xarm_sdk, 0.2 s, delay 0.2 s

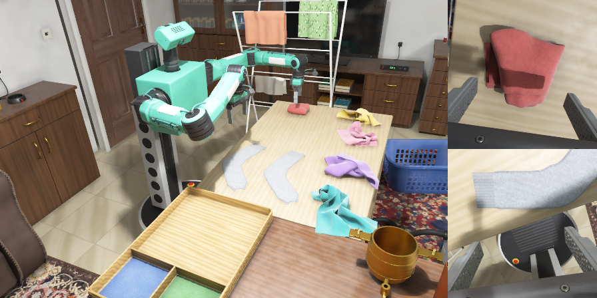R 420 -41 971, -1 0 -100, -19 -98 0, 100. L 542 497 871, 0 0 -100, 11 -99 0, 106. Base. Camera 1079 -1364 1668, -42 75 -51, 89 46 -7
right.set_servo_cartesian([420.4, -40.8, 971.1, -179.8, 0.3, -10.8])
right.set_gripper_position(776)
left.set_servo_cartesian([541.6, 496.9, 870.7, 179.9, -0.3, 6.4])
left.set_gripper_position(820)
base.move(0.0, 0.0, 0.0)

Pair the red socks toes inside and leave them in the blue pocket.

right.set_servo_cartesian([420.5, -40.9, 971.1, -179.8, 0.3, -10.8])
left.set_servo_cartesian([539.5, 498.4, 818.1, 179.9, -0.1, 4.9])
left.set_gripper_position(847)
base.move(0.1, 0.0, 0.0)
